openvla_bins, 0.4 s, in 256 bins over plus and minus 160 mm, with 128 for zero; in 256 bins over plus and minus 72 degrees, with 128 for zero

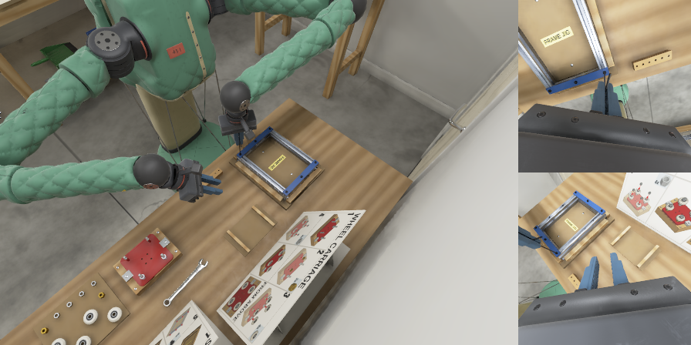R -126 43 898, 68 22 69, 21 85 -48, 22. L -68 -108 1020, -1 50 87, -97 21 -13, 2. Base. Camera 974, 2 -49 -87

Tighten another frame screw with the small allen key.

128 128 128 128 128 128 51 128 128 128 128 141 151 0 128 128 128
